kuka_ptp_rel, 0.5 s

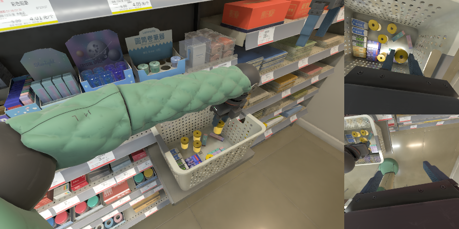R joints -4 119 26 110 -56 98 -150, 575 -493 1376, 0 0 -100, 0 -100 0, 110. L joints 107 3 -99 97 94 -79 86, 662 -276 1097, 20 -2 -98, -14 -99 -1, 36. Torso joints 680. Camera 417 97 1533, 61 -39 -69, -58 -81 -5

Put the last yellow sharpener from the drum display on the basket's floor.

R: PTP_REL {A1 0.07, A2 0.01, A3 0.01, A4 0.07, A5 0.02, A6 0.02, A7 0.07}
L: PTP_REL {A1 -2.07, A2 -1.14, A3 -1.13, A4 -3.74, A5 -1.50, A6 0.96, A7 -2.34}
L: GRIP(35.8)
